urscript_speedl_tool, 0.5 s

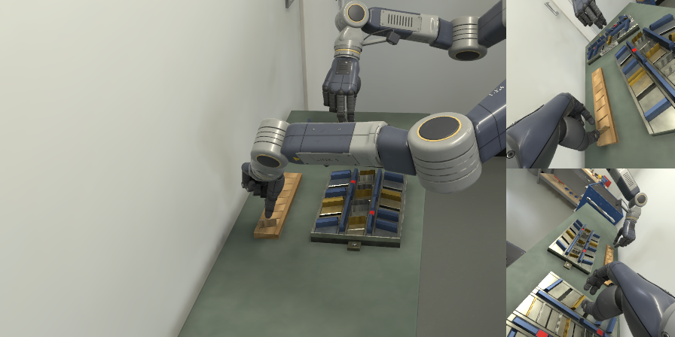R 173 656 1517, 0 100 0, -33 0 -94, 16, tips 15 31 125, 24 62 125, 6 62 125, -10 40 66, -22 39 60. L -25 701 1210, -15 99 7, 4 8 -100, 3, tips 15 -34 125, 16 -59 125, 6 -43 74, -10 -40 66, -21 -39 59. Base. Camera 759, -4 45 89, 100 8 0

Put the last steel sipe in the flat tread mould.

speedl(in_tool([0.000, 0.000, 0.000, 0.00, 0.00, 0.00]), a=5) # right
rq_move(213) # right
set_thumb([0.000, 0.000, 0.000]) # right
set_index([0.000, 0.000, 0.000]) # right
set_middle([0.000, 0.000, 0.000]) # right
set_ring([0.000, 0.000, 0.000]) # right
set_little([0.000, 0.000, 0.000]) # right
speedl(in_tool([0.005, 0.006, 0.049, 0.00, 0.00, 0.00]), a=5) # left
rq_move(247) # left
set_thumb([0.000, 0.000, 0.000]) # left
set_index([0.000, 0.000, 0.000]) # left
set_middle([0.000, 0.000, 0.000]) # left
set_ring([0.000, 0.000, 0.000]) # left
set_little([0.000, 0.000, 0.000]) # left
set_base([0.000, 0.000, 0.000])
